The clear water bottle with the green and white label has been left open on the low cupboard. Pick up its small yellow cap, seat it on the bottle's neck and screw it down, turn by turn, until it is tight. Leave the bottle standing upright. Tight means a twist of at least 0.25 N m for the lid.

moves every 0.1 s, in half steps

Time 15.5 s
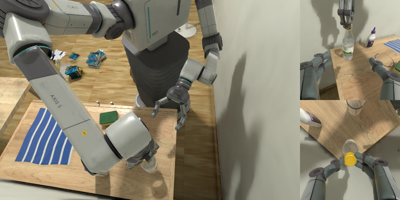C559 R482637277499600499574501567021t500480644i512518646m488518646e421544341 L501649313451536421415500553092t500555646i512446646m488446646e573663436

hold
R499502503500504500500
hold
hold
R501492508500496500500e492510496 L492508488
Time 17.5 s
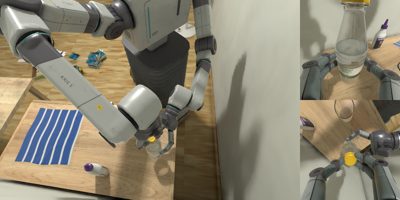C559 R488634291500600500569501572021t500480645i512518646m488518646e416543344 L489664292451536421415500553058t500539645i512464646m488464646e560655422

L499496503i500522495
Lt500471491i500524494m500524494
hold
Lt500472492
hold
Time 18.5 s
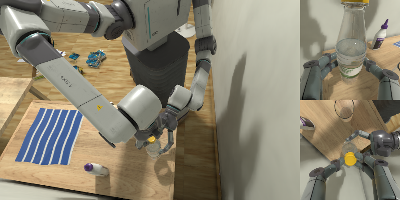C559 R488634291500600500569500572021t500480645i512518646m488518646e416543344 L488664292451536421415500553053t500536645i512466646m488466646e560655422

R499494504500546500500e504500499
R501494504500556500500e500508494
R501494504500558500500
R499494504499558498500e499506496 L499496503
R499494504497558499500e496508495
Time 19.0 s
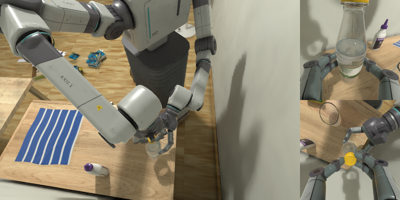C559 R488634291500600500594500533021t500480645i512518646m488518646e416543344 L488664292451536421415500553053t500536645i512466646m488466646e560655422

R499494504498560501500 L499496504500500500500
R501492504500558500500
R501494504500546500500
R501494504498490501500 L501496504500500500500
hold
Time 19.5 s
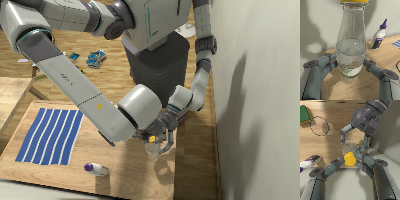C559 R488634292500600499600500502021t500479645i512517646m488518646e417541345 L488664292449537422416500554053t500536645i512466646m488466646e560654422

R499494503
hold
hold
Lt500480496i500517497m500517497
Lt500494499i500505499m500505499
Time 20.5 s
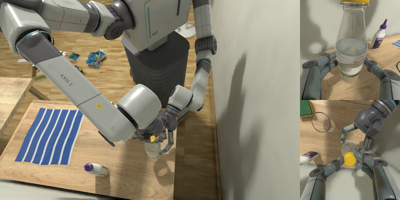C559 R488634291500600499600500507021t500479645i512518646m488518646e416542345 L488664292450537422416500554060t500540645i512463647m488463647e560654422

Lt500510501i500488500m500489500
Li500491500m500491500
Lt500504500i500495500m500495500
R498494501500498500500 L503494508t500502500i500498500m500497500
R494494489500494500500 L509486520t500506500i500494500m500493500
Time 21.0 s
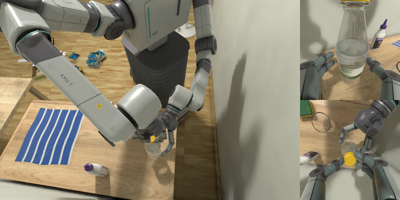C559 R488634291500600499600500507021t500479645i512518646m488517646e416542345 L488664292450537422416500554078t500548645i512453647m488453647e560655422

R490494476500490500500 L520478533t500506500
R484494461501486502500 L529470547i500495500
R479494452501482502500 L534466556
R479498452500482500500 L534466556
R483502462500486500500 L532468550e528518531
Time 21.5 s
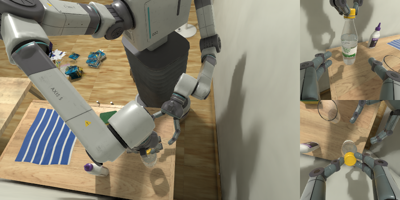C559 R483634281500600500598500520021t500479645i512518646m488517646e417546341 L495658303450537421416500554090t500554646i512448647m488447647e569660430

R490508476500492500500 L526472544
R495512491t500518493i500485494m500486495 L521476535
R497506499t500505499i500495499m500496499 L512486521
Rt500499500i500501500m500501500 L505494509
Rt500499500i500501500m500501500
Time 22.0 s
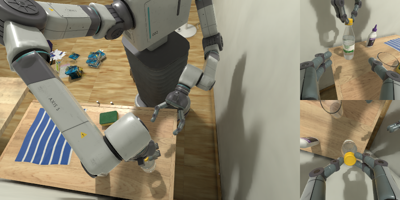C559 R482637277500600500597500524023t500478645i512518647m488518646e417548339 L500654310450537421416500554090t500554646i512447647m488447647e573662434

R499498504t500499500i500502500m500502500
Rt500499500i500502500m500502500
Rt500495500i500507500m500507500
Rt500494500
Rt500494500
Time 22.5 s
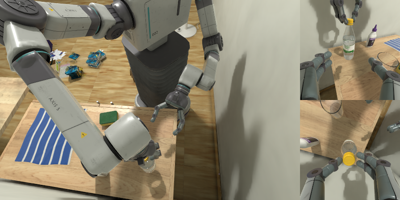C559 R482637277500600500597500524032t500474646i512523647m488523647e417548339 L500654310450537422416500554090t500554646i512447647m488447647e573662434

hold
Rt500498500
Rt500499499
Rt500500499
hold
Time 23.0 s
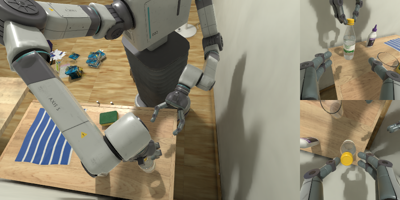C559 R482637277500600500597500524041t500468645i512527647m488526647e417548339 L500654310450537422416500554090t500554646i512447647m488447647e573662434

Rt500502500
R501492504t500496500i500506500m500506500
R501478504t500494500m500507500
R501462504497500499500t500494500
R500458506490500497500t500499501
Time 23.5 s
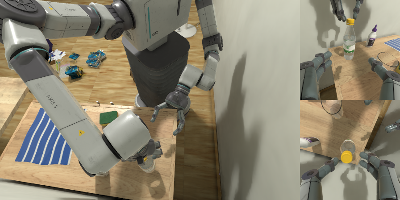C559 R482634277500600500597500524051t500464645i512532647m488532647e417547341 L500654310450537422416500554090t500554646i512447647m488447647e573662434

R498462511482500496500t500502501
R495462516472500493500t500503500
R493460523468500492500
R492460532465500491500e446488552
R492464537463500492500e447488556
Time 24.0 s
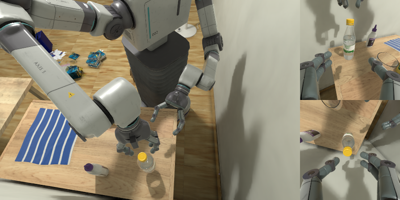C559 R481624280506597476597500524050t500466645i512532647m488533647e406543352 L500653310450537422416500554090t500554646i512447647m488447647e573662434

R491470541463500492500
R490474546463500492500
R489480548465500491500
R488482546468500492500e463496557
R490486539472500493500e463512540
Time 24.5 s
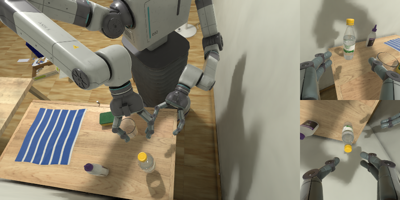C559 R478618291514583446597499524050t500466645i512533647m488533647e394539369 L500653310450537422416500554090t500554646i512447647m488447647e573662434

R494490532479500495500e474508530
R496494518489500498500
R501496508496500499500
hold
R501496502
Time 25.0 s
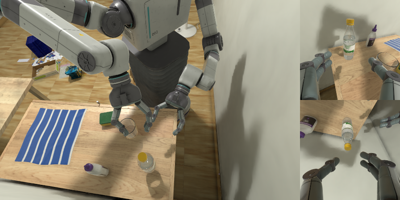C559 R477617294517577438597499524050t500466645i512533647m488533647e391540374 L500654310450537422416500554090t500554646i512447647m488447647e573662434

hold
L499496504
hold
hold
hold
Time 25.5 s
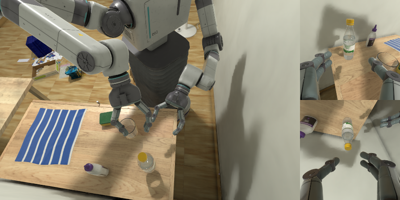C559 R477617294517577438597499524050t500466645i512533647m488533647e391540374 L500653310450537422416500554090t500554646i512447647m488447647e573662434

hold
hold
hold
hold
hold
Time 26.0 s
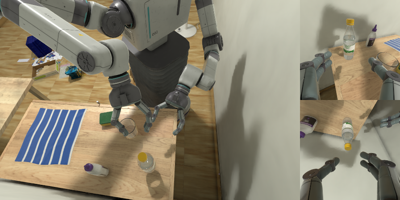C559 R477617294517577438597499524050t500466645i512533647m488533647e391540374 L500654310450537422416500554090t500554646i512447647m488447647e573662434

done
